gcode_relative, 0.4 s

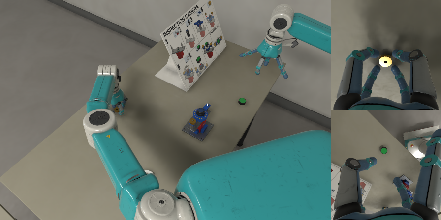R 499 -276 219, 0 0 -100, -55 84 0, 50, tips 0 -32 123, 93 0 111, 0 32 123, -95 0 110. L 628 307 16, 0 0 -100, 36 -93 0, 37, tips 0 25 123, 25 0 123, 0 -25 123, -25 0 123. Camera -109 305 897, 60 -18 -78, -29 -96 0

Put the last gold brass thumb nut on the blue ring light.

T1 G91 G1 X0.0 Y0.0 Z0.0 A0.0 B0.0 C0.0 S50.5
T2 G91 G1 X0.2 Y-0.1 Z-1.8 A0.0 B0.0 C0.0 S30.6
T2 M100 (thumb) 0.0 -3.6 0.0
T2 M100 (index) -3.4 0.0 0.4
T2 M100 (middle) 0.0 3.8 0.6
T2 M100 (ring) 4.0 0.0 0.1
